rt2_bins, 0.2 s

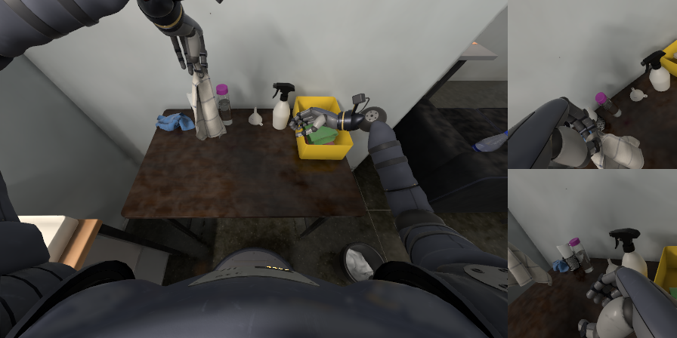R 564 -150 870, -25 82 -51, 96 30 1, 34, tips 15 22 124, 21 71 125, 4 71 125, -13 72 122, -28 74 109. L 565 138 1067, 0 0 -100, -100 1 0, 0, tips 16 -43 122, 21 -57 124, 4 -57 125, -12 -53 122, -28 -55 110. Base. Head 0 57. Camera 120 0 1300, 54 0 -84, 0 -100 0

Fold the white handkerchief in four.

0 126 140 123 148 135 125 165 128 128 128 128 128 128 128 128 128 128 128 128 128 128 128 127 120 133 128 128 117 255 128 128 128 128 128 128 128 128 128 128 128 128 128 128 128 128 128 128 128 128
